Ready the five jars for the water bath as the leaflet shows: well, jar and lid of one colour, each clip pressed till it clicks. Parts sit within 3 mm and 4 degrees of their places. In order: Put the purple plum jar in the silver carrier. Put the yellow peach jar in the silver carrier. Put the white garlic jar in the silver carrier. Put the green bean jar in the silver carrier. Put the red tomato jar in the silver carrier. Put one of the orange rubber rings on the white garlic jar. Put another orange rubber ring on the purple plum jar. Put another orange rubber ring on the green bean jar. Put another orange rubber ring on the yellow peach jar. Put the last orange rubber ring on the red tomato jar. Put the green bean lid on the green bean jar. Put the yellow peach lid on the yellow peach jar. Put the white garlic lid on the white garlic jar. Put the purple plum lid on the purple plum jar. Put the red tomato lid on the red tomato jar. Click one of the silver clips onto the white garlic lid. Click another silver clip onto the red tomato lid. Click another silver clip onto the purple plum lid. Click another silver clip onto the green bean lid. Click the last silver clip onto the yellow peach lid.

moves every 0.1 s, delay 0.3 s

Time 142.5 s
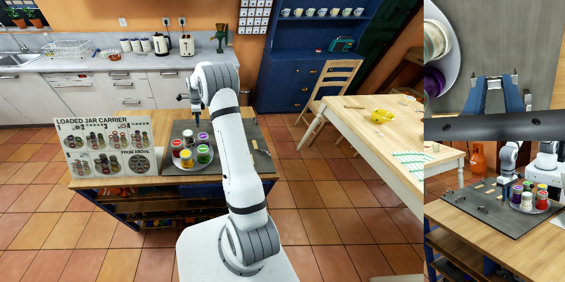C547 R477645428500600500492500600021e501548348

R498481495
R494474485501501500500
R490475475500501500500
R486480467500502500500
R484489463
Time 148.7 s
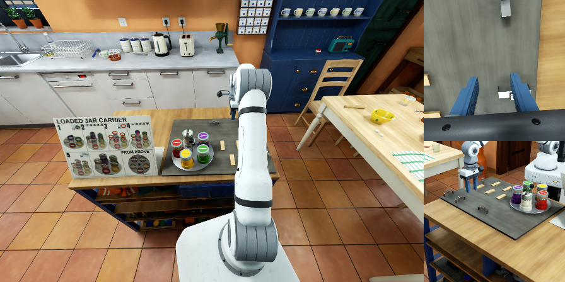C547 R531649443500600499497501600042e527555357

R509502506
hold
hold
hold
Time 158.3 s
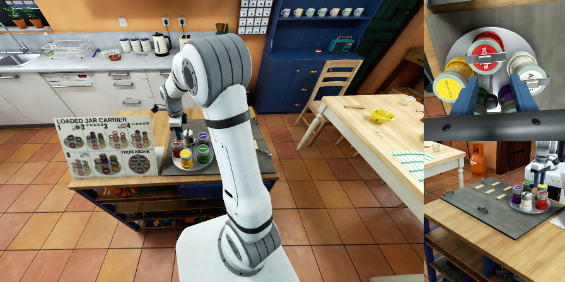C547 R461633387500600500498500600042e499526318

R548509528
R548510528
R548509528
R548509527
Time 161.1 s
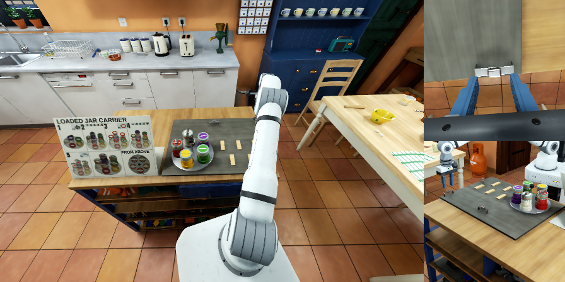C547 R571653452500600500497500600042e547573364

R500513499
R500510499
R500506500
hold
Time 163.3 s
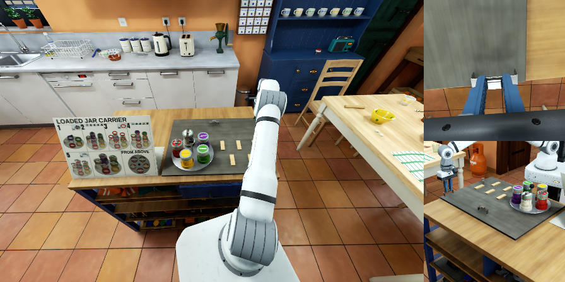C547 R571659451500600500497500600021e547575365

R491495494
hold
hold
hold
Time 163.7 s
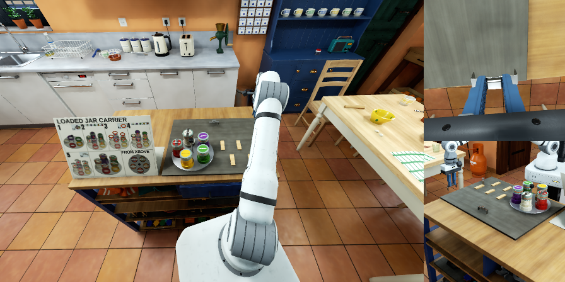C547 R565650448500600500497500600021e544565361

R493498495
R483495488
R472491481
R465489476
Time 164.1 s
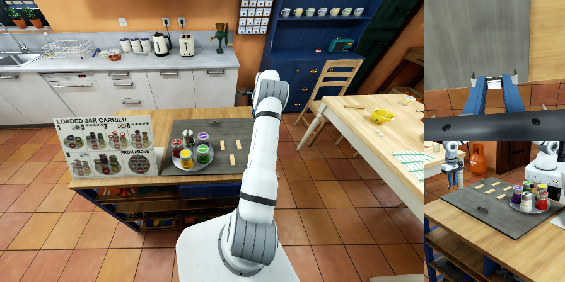C547 R564649447500600500497500600021e543564361

R459488473
R456487471
R455487470
R455487470
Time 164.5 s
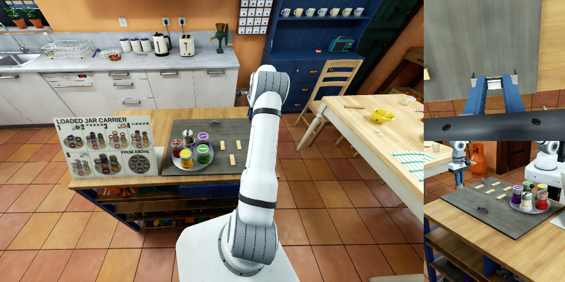C547 R554646440500600501497499600021e538554355

R456487470
R455487470
R455487470
R455487470
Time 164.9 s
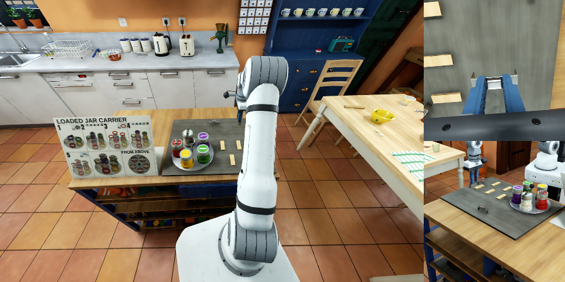C547 R535641428500600501497499600021e529541345

R455487470
R455487470
R455489470
R456491470
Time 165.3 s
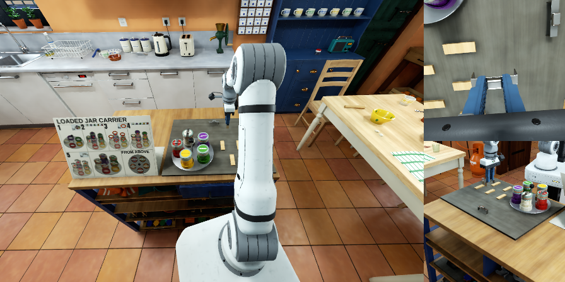C547 R517636415501600501497499600021e520532334

R459494472
R464499476
R475505483
R485509490
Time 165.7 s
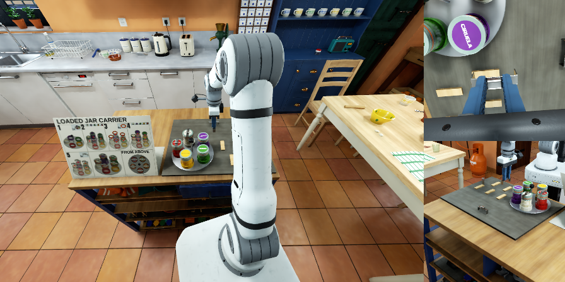C547 R498632403501600501497499600021e513526324

R493507496
R498503499
hold
hold
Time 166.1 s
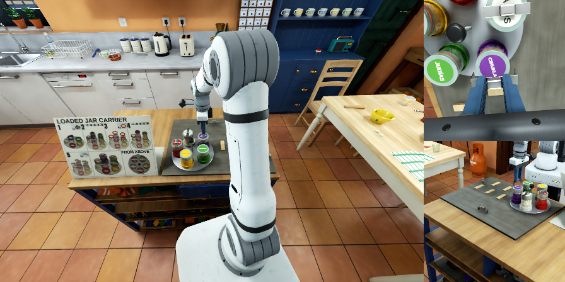C547 R487633395500600500497500600021e510525320

hold
R500504500
R500508499
R500510499500501500500
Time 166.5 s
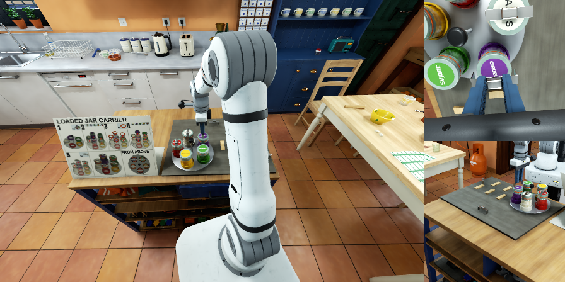C547 R486634395500600500497500600021e509525320

R500510500
R500509500
R500509500
R500509500
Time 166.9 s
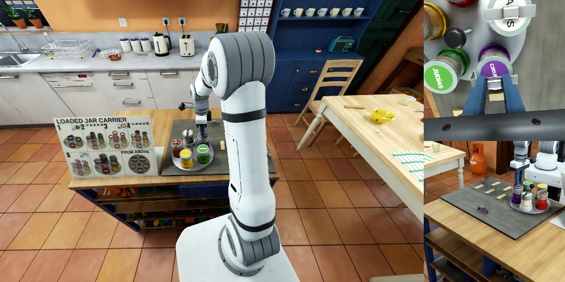C547 R486637394500600500498500600021e509526321

R500509500
R500508500
R500506500
hold
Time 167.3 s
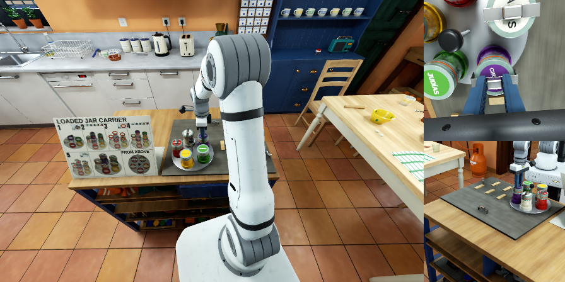C547 R486641395500600500498500600021e508527323

hold
R500499500
R500495500
R501494500
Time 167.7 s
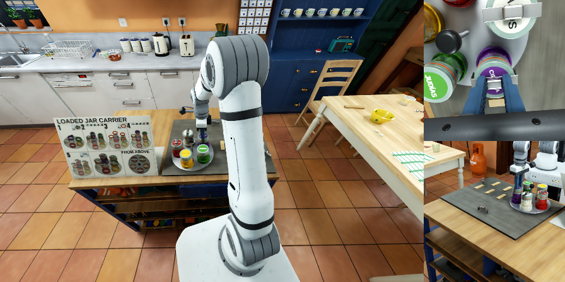C547 R486642395500600500498500600021e508528325

R501495499
hold
hold
R499502500
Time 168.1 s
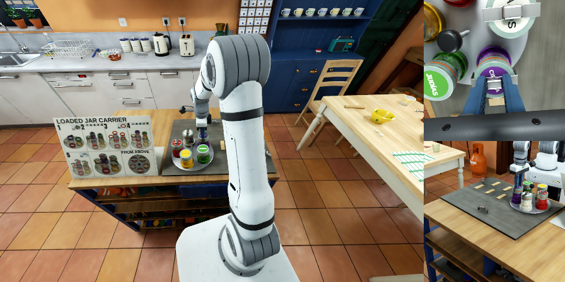C547 R486641395500600500498500600021e508527324

R499504500
R500503500
R500500500500500500515
R500500500500500500510
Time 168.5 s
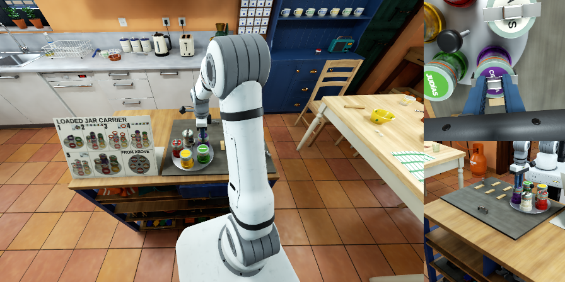C547 R486642395500600500498500600021e508527324

hold
hold
R501498499
R501491499500504500500
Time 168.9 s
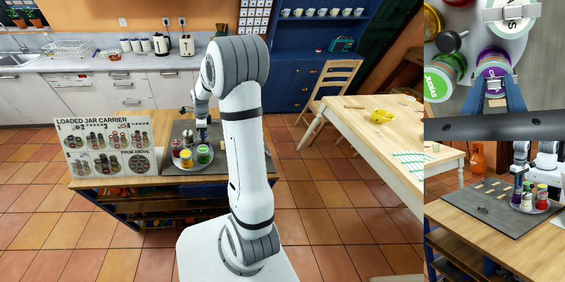C547 R486642395500600500498500600029e508528324

R504484499500508500509
R517481498500511500500
R532484496500511500500
R543493494500511500500
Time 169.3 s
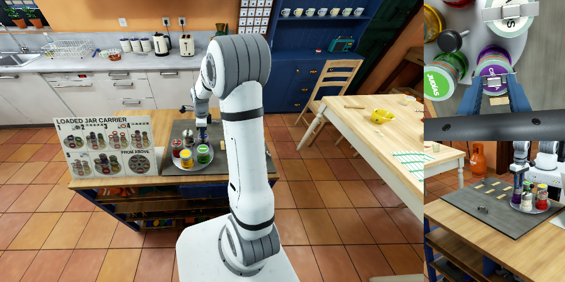C547 R486640394500600500502500600031e508527323

R549502492500510500500
R551508493500510500500
R551511493500511500500
R551513493500511500500
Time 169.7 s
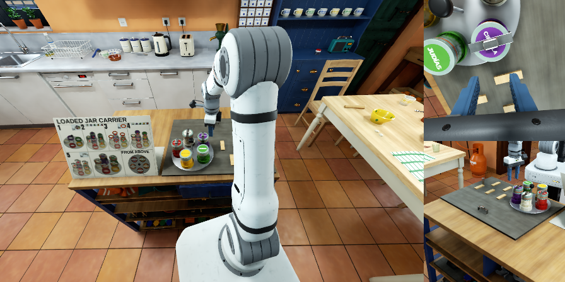C547 R500635393500600500517500598040e514524319

R550513492500510499500
R550513493500510499500
R550513492500510499500
R551514493500511500500
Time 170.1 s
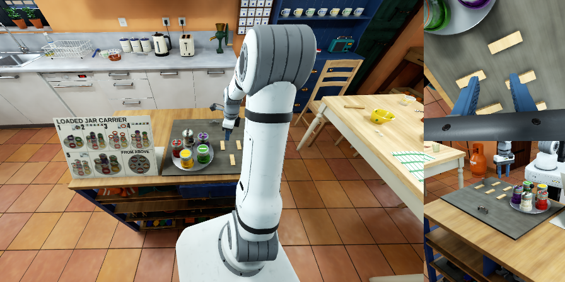C547 R521640390499600500532500595040e522523318

R551513492500511500500
R551513493500511499500
R550513493499510499500
R546512494500510499500
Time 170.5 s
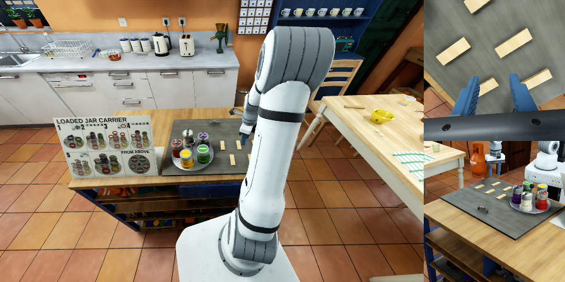C547 R542646386499600500547500589040e530524319

R542511494500510499500
R532508494500511499500
R522506496500510500500
R511503499500506500500
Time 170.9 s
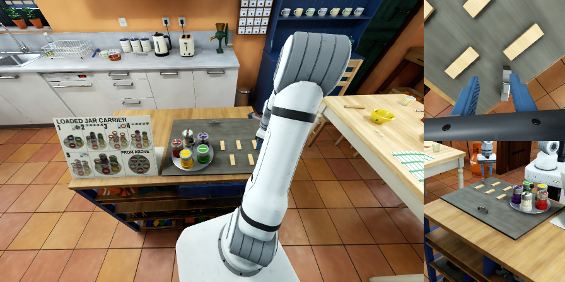C547 R562651383500600500559500581040e539526322

hold
hold
hold
hold
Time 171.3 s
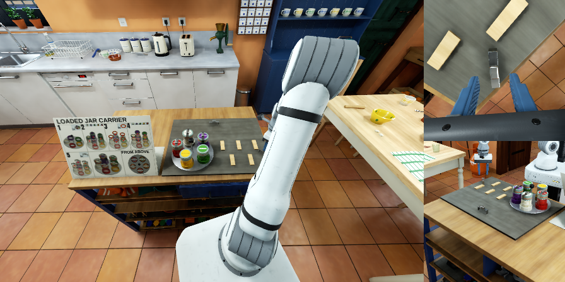C547 R570653382499600500568500573040e544528323

R500506500
R499512500
R499516500
R499516500
R500513500
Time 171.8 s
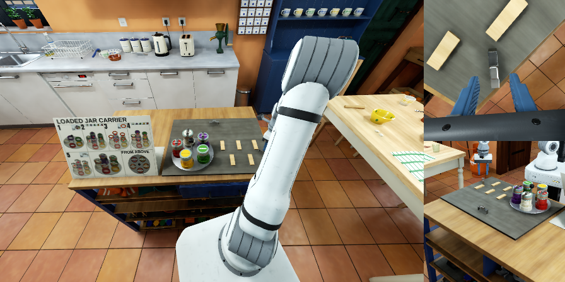C547 R570654382500600500568500573040e544528324

R500510500
R500506500
hold
hold
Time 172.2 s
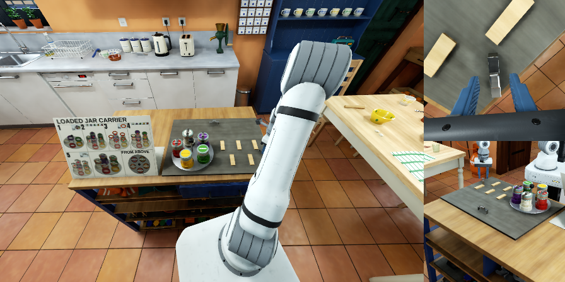C547 R570660382500600500568500573040e546531328

R500499500500500500467
R500500500
hold
hold
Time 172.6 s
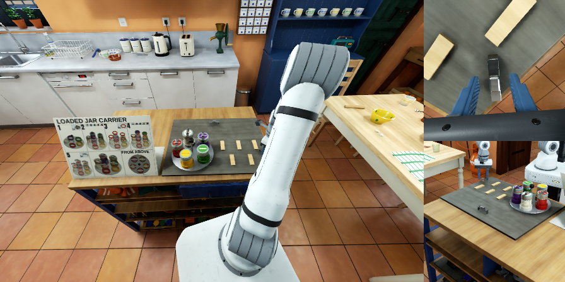C547 R570662382500600500568500573040e546532329

hold
hold
hold
hold
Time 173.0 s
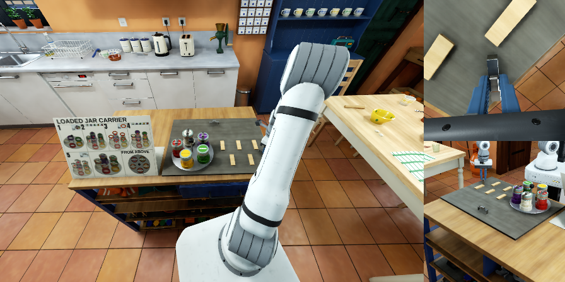C547 R570662382500600500568500573014e546532329

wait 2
R500499500
R500492500
R499484500
R492474499
R485470498
R481476498500502500500
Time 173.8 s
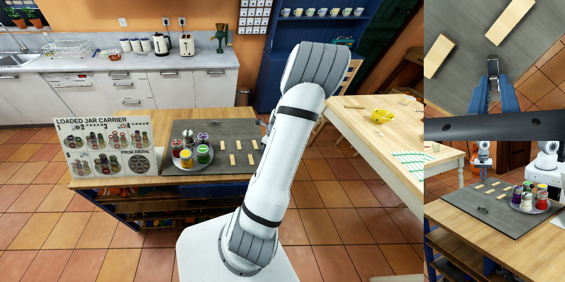C547 R570660382500600500568500573014e546531328

R483487498500504500500
R490495499
hold
hold
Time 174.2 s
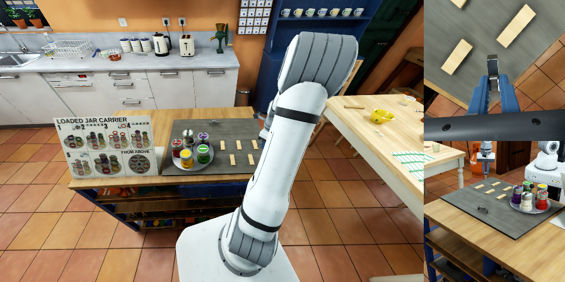C547 R564650382500600500569500572014e541526321

hold
R491497499500505500500
R480494498500509500500
R467490496500511500500
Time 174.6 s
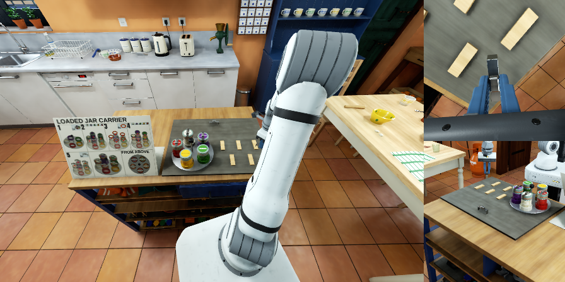C547 R562649382500600500570500571014e539525320

R458488495500512500500
R454487494500512500500
R453487494500511501500
R453487495500511501500
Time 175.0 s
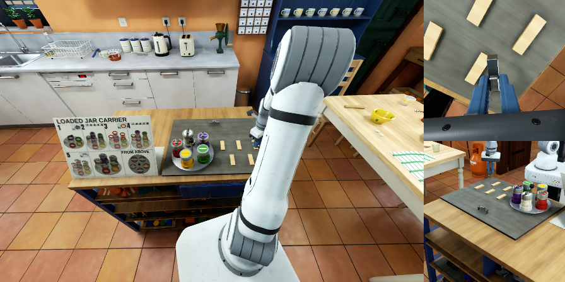C547 R552646380500600500579500561014e535524317

R453487494500512501500
R452486494500512501500
R452486494500511501500
R452487494499511501500
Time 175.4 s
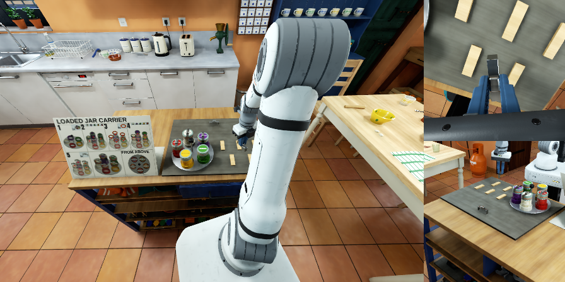C547 R533641378501600500588499547014e527520311

R453487495499512501500
R452488495500512501500
R452489495500511501500
R454493495500511501500
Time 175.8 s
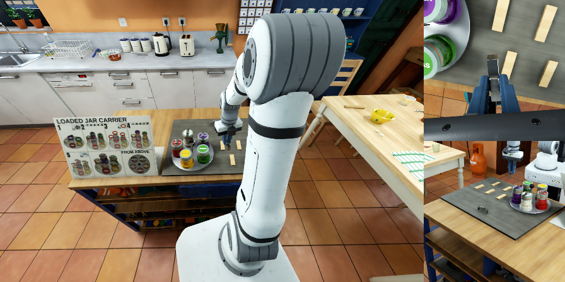C547 R513635376500600500595500531014e521518305

R458498495500512501500
R469504497500512501500
R481508498500510500500
R492507500500506500500
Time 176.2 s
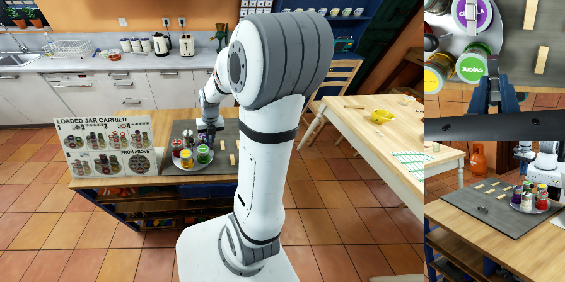C547 R494631373500600500599500515014e516518302

hold
hold
hold
hold
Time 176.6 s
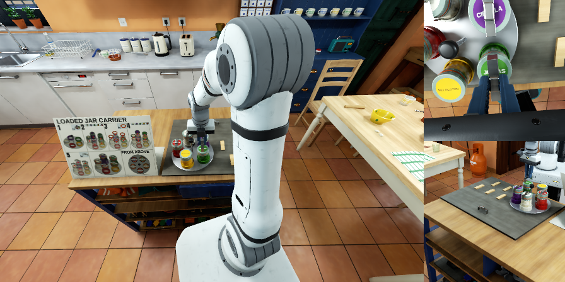C547 R487634373500600500600500503014e513519304

R500504500
R501508499
R501510500
R500509500
R500509500
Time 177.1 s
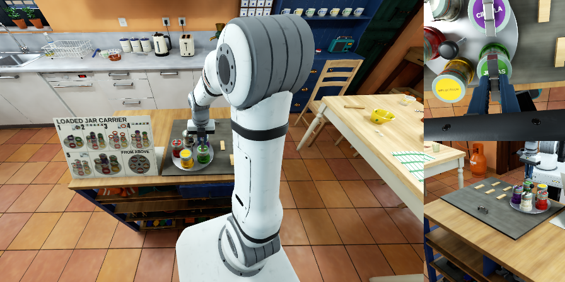C547 R487634373500600500600500503014e512519305

R500510500
R500510500
R500509499
R500507500
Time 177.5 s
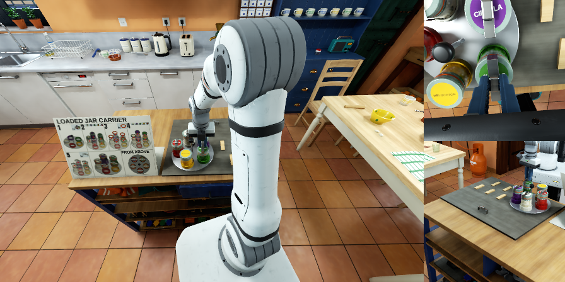C547 R487639373500600500600500503014e512520307

R500506500
hold
hold
R500498500
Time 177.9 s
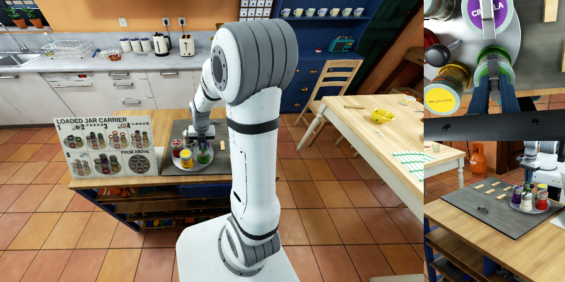C547 R487642373500600500600500503014e511520309

R500494500
R500493500
hold
hold
hold
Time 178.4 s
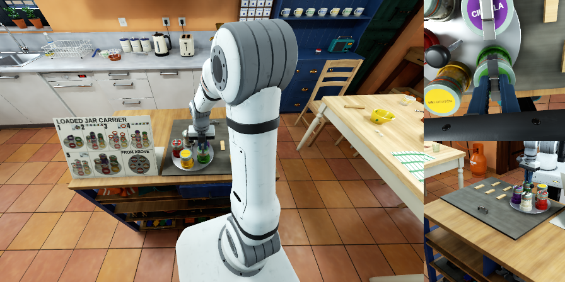C547 R487642373500600500600500503014e511520309

R500502500
R500505500
R500505500
R500501500500500500515
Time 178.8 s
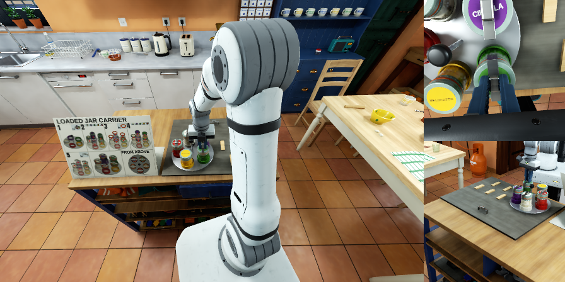C547 R487641373500600500600500503014e511520308

R500500500500500500513
hold
hold
hold
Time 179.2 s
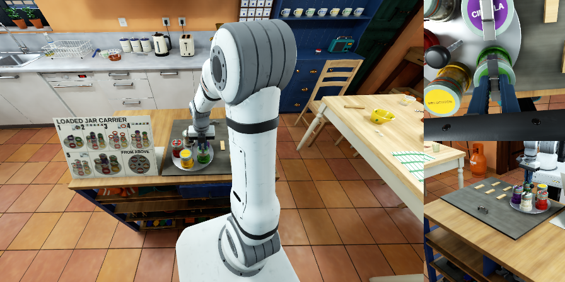C547 R487643373500600500600500503014e511521310

hold
R500499500
R500491500
R501482502500500500516
R503475511500499500500
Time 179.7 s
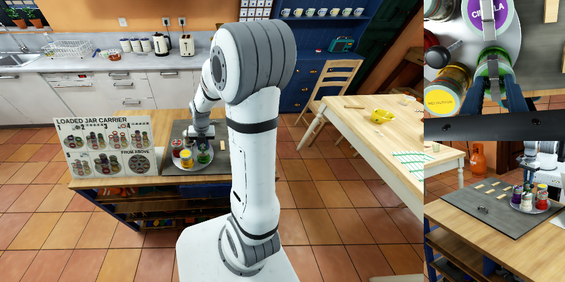C547 R487643373500600500600500503027e510521310

R505474523
R507485539500499500500
R509498550
R511510554500499500500
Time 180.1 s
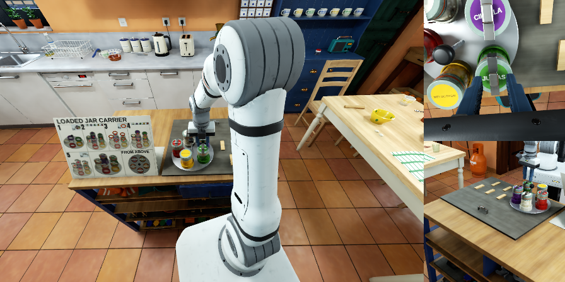C547 R487636375500600500600500503036e512520307

R511515554
R511518553500499500500
R510519552
R510520552501499500500
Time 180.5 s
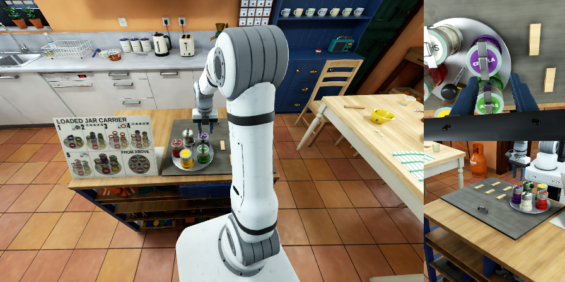C547 R491634393500600500600500505043e511524319

R510519552
R511519552501499500500
R510519552
R509518548501499500500
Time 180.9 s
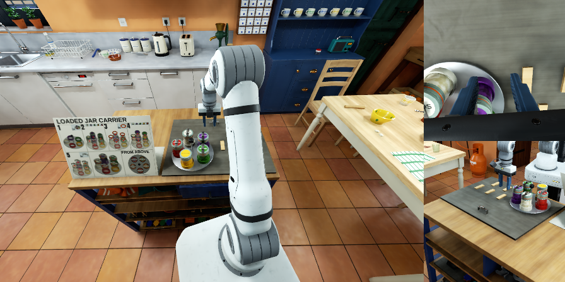C547 R495641415500600499600500506043e511536338

R508515541
R506511530501499500500
R504508521
R501504511
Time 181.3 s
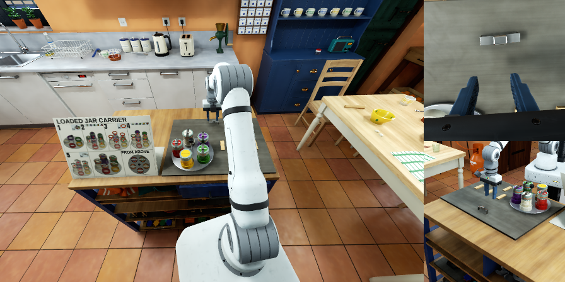C547 R499649437500600499600500507043e512552354

hold
R500499500
hold
hold
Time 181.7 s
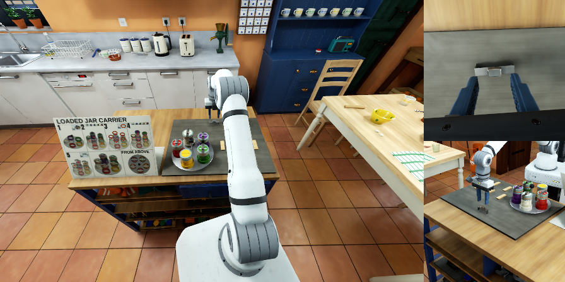C547 R501653446500600500600500508043e512561361

R500506499
R500512499
R500516499
R500516500
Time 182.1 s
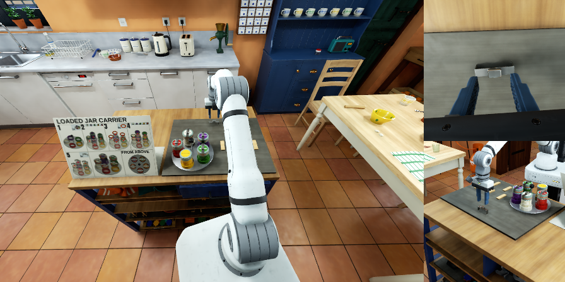C547 R501653447500600500600500508043e512561361

R500513500
R500510500
hold
R500502499
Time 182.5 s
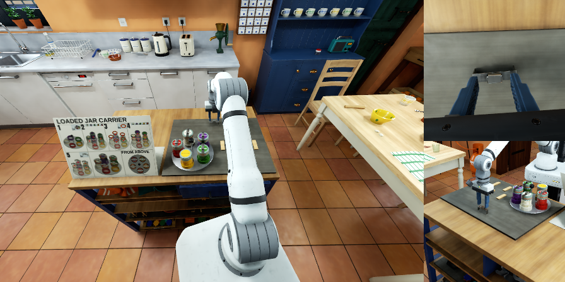C547 R501659446500600500600500508043e512563362

hold
R500500500500500500468
hold
hold
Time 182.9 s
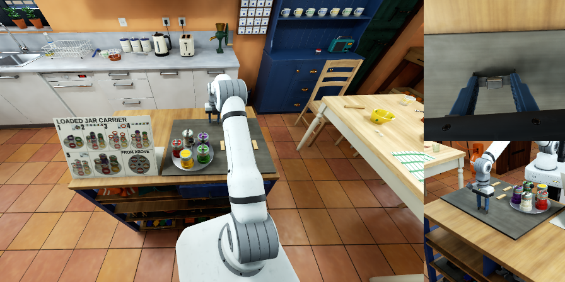C547 R501661446500600500600500508043e512565363

hold
hold
hold
hold
